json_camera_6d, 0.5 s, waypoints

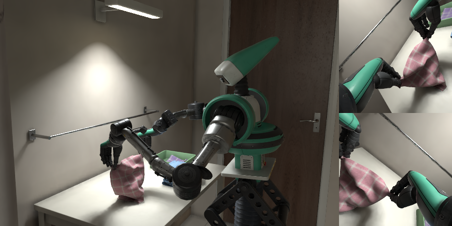R -135 191 1438, -18 97 16, -91 -23 35, 0, tips 15 33 124, 22 46 124, 5 45 124, -13 47 122, -28 49 109. L -233 213 1274, -7 96 26, 50 26 -83, 0, tips 15 -39 126, 22 -52 126, 3 -50 127, -13 -47 122, -27 -49 109. Base. Camera 1414, 1 -99 -15
{"right": {"position": [-0.135, 0.191, 1.438], "rotation": [-0.376, 0.082, -0.923, -0.909, -0.225, 0.350], "gripper": 0.000, "thumb": [0.015, 0.033, 0.124], "index": [0.022, 0.046, 0.124], "middle": [0.005, 0.045, 0.124], "ring": [-0.013, 0.047, 0.122], "little": [-0.028, 0.049, 0.109]}, "left": {"position": [-0.233, 0.213, 1.274], "rotation": [0.865, -0.072, 0.497, 0.498, 0.256, -0.829], "gripper": 0.000, "thumb": [0.015, -0.039, 0.126], "index": [0.022, -0.052, 0.126], "middle": [0.003, -0.050, 0.127], "ring": [-0.013, -0.047, 0.122], "little": [-0.027, -0.049, 0.109]}, "base": [0.000, 0.000, 0.000]}

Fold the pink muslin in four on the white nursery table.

{"right": {"position": [-0.159, 0.150, 1.447], "rotation": [-0.416, 0.080, -0.906, -0.892, -0.229, 0.390], "gripper": 0.000, "thumb": [0.016, 0.046, 0.119], "index": [0.020, 0.039, 0.121], "middle": [0.005, 0.044, 0.124], "ring": [-0.013, 0.047, 0.122], "little": [-0.028, 0.050, 0.109]}, "left": {"position": [-0.260, 0.175, 1.271], "rotation": [0.722, -0.115, 0.682, 0.684, 0.262, -0.681], "gripper": 0.000, "thumb": [0.016, -0.062, 0.119], "index": [0.020, -0.040, 0.122], "middle": [0.005, -0.043, 0.123], "ring": [-0.013, -0.047, 0.122], "little": [-0.027, -0.050, 0.109]}, "base": [0.000, 0.000, 0.000]}
